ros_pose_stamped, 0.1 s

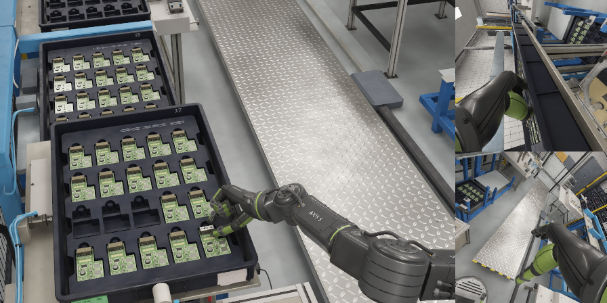R 361 22 268, 0 0 -100, 100 0 0, 96, tips 15 -12 123, 21 106 124, 4 106 125, -13 107 122, -28 104 102. L 390 713 47, 4 75 -66, -100 0 -7, 10, tips 15 -30 123, 16 -65 124, 7 -45 64, -10 -42 57, -22 -41 52. Camera -582 899 1018, 77 -17 -61, -23 -97 -1
right_pose: {position: {x: 0.3607, y: 0.0220, z: 0.2677}, orientation: {x: -0.708, y: -0.707, z: 0.001, w: 0.000}}
right_gripper: {position: 0.0960}
right_thumb: {thumb_x: 0.0149, thumb_y: -0.0119, thumb_z: 0.1231}
right_index: {index_x: 0.0211, index_y: 0.1056, index_z: 0.1242}
right_middle: {middle_x: 0.0039, middle_y: 0.1062, middle_z: 0.1253}
right_ring: {ring_x: -0.0126, ring_y: 0.1067, ring_z: 0.1216}
right_little: {little_x: -0.0282, little_y: 0.1044, little_z: 0.1022}
left_pose: {position: {x: 0.3898, y: 0.7135, z: 0.0468}, orientation: {x: -0.656, y: 0.633, z: 0.269, w: 0.312}}
left_gripper: {position: 0.0097}
left_thumb: {thumb_x: 0.0152, thumb_y: -0.0301, thumb_z: 0.1235}
left_index: {index_x: 0.0156, index_y: -0.0648, index_z: 0.1244}
left_middle: {middle_x: 0.0068, middle_y: -0.0447, middle_z: 0.0643}
left_ring: {ring_x: -0.0100, ring_y: -0.0420, ring_z: 0.0571}
left_little: {little_x: -0.0220, little_y: -0.0410, little_z: 0.0519}

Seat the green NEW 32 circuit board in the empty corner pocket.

right_pose: {position: {x: 0.3606, y: 0.0219, z: 0.2678}, orientation: {x: -0.708, y: -0.707, z: 0.000, w: 0.000}}
left_pose: {position: {x: 0.3897, y: 0.7136, z: 0.0468}, orientation: {x: -0.656, y: 0.633, z: 0.268, w: 0.312}}
left_gripper: {position: 0.0143}
left_thumb: {thumb_x: 0.0152, thumb_y: -0.0261, thumb_z: 0.1245}
left_index: {index_x: 0.0155, index_y: -0.0674, index_z: 0.1255}
left_middle: {middle_x: 0.0063, middle_y: -0.0448, middle_z: 0.0687}
left_ring: {ring_x: -0.0100, ring_y: -0.0409, ring_z: 0.0621}
left_little: {little_x: -0.0210, little_y: -0.0391, little_z: 0.0564}
